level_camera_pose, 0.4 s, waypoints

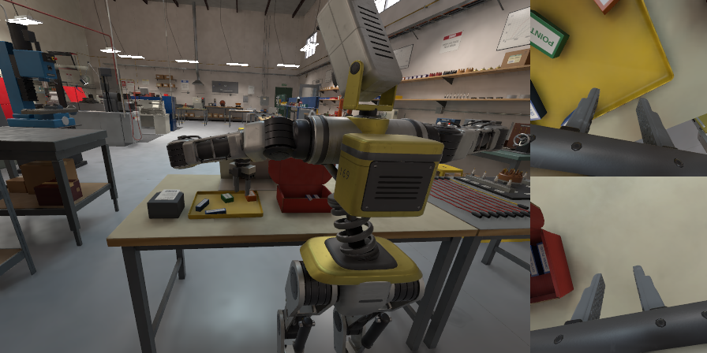R 509 283 984, -3 94 34, 100 0 9, 39. L -85 378 899, 0 100 0, 82 0 -58, 50. Base. Camera 485, 1 32 95, 100 -5 0
R627571496497594534600500509039 L479594475500600500582500442050 B500500500

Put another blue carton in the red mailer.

L455596465500600500542500409050
